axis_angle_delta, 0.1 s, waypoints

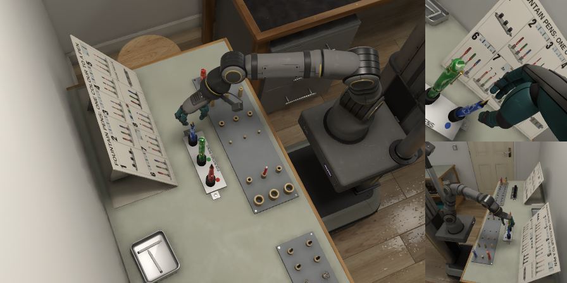R 558 -95 1006, 0 0 -100, 100 -8 0, 33, tips 12 17 105, 18 62 105, 3 62 105. Base. Camera 776 476 2148, -19 -39 -90, -92 38 3

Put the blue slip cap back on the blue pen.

position: -3.0 -2.0 3.0; rotation: 0.02 0.00 1.00 3.1; gripper: 3.3; thumb: 0.0 0.0 0.0; index: 0.0 0.0 0.0; middle: 0.0 0.0 0.0
base: 0.0 0.1 0.0
